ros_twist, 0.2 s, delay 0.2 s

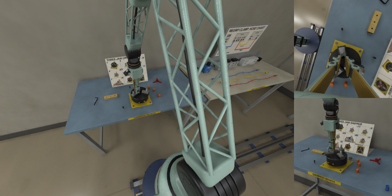R 689 114 146, 0 0 -100, 98 20 0, 19. Camera 56 190 745, 65 -17 -74, -26 -97 0

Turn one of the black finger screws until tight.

twist: {linear: {x: 0.013, y: 0.010, z: 0.001}, angular: {x: 0.00, y: 0.01, z: 1.55}}
gripper: {position: 0.019}
